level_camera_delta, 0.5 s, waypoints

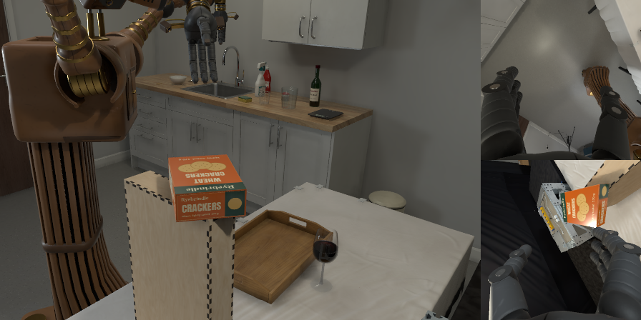R -76 122 950, 17 62 -77, -8 79 61, 99, tips 0 -59 146, 23 58 147, 0 58 147, -23 58 147. L -101 188 2218, 0 100 0, 9 0 -100, 126, tips 0 76 145, 23 -74 147, 0 -74 147, -23 -74 147. Camera 1618, 1 36 93, 100 -3 0

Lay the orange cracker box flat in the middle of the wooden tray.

R512493481429496489505t500497499i500502500m500502500r500502500 L500500500
